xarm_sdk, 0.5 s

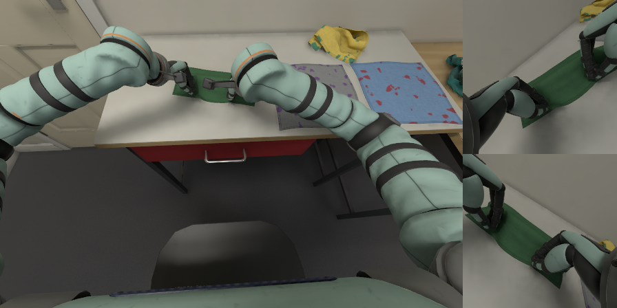R 532 -26 875, 6 25 -97, 98 -17 2, 0, tips 12 36 104, 17 43 105, 4 42 104. L 556 84 876, -3 -26 -96, -99 17 -2, 0, tips 12 -37 104, 17 -43 105, 3 -42 104. Base. Head -3 52. Camera 190 -4 1243, 41 -4 -91, -6 -100 1
right.set_servo_cartesian([532.0, -25.6, 874.5, 178.8, -14.9, 80.3])
right.set_gripper_position(0)
right.move_thumb(12.2, 36.4, 103.5)
right.move_index(17.4, 42.5, 105.1)
right.move_middle(3.7, 41.6, 104.4)
left.set_servo_cartesian([556.0, 84.3, 875.7, -179.0, -15.3, -100.1])
left.set_gripper_position(0)
left.move_thumb(12.1, -37.1, 103.7)
left.move_index(17.3, -43.4, 105.2)
left.move_middle(3.2, -41.8, 104.4)
base.move(0.0, 0.0, 0.0)
head.move(-3.3, 51.7)

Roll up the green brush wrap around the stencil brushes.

right.set_servo_cartesian([531.8, -25.0, 864.4, 178.7, -14.8, 80.3])
right.move_thumb(13.9, 47.6, 99.2)
right.move_index(16.7, 34.3, 101.5)
right.move_middle(4.2, 38.9, 103.1)
left.set_servo_cartesian([556.5, 84.7, 865.0, -179.0, -15.3, -100.1])
left.move_thumb(14.3, -48.7, 98.8)
left.move_index(16.7, -35.8, 101.8)
left.move_middle(3.3, -40.1, 103.6)
base.move(-0.2, 0.0, 0.0)
